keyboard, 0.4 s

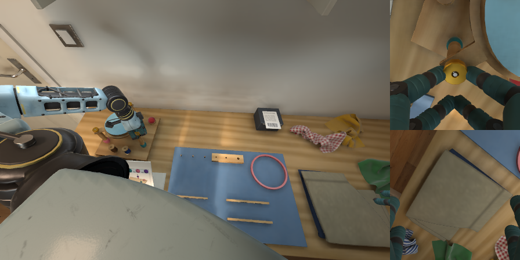R 541 432 6, 0 100 1, -52 -1 85, 112, tips 19 -66 131, 19 66 131, -19 66 131, -19 -66 131. L -249 573 354, 8 100 3, -33 0 94, 15, tips 19 17 131, 19 -15 131, -19 -5 131, -19 4 131. Base. Head 29 57. Camera 714, 0 84 54, 100 0 0

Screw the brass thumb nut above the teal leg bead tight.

L> d1 r1 s2 e8 x15 thumb 0 -11 -6 index 0 14 -10 middle 0 15 -11 ring 0 -15 -12
